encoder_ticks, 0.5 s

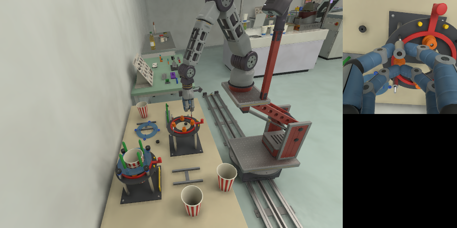R joints -26 28 124 0 28 -71, 639 195 234, 1 0 -100, -12 99 0, 10, tips 18 -13 146, 18 13 146, -18 6 143, -18 -5 143. Torso joints 501. Base. Camera 739 1102 830, 1 -83 -56, -99 6 -11
1756,2366,3454,2047,2365,1236,10,18,-13,146,18,13,146,-18,6,143,-18,-5,143,501,0,0,2048

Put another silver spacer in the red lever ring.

1757,2377,3456,2049,2350,1234,0,18,0,140,18,-6,137,-18,-6,137,-18,6,137,501,0,0,2048
